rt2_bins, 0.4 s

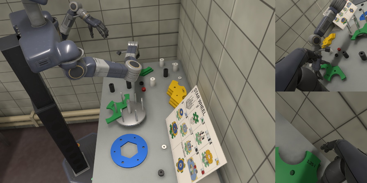R 560 104 78, 9 -5 -100, 39 92 -1, 96, tips 15 -12 123, 24 105 124, 7 106 126, -10 40 66, -21 38 60. L 372 227 313, 10 -18 -98, -46 86 -21, 96, tips 15 12 123, 21 -106 124, 4 -106 125, -13 -107 122, -28 -104 102. Base. Camera -30 -1004 974, 34 64 -69, 84 -53 -7

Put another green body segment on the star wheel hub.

0 128 128 125 129 128 127 0 128 128 128 128 128 128 128 128 128 128 128 128 128 128 128 128 128 128 128 128 128 0 128 128 128 128 128 128 128 128 128 128 128 128 128 128 128 128 128 128
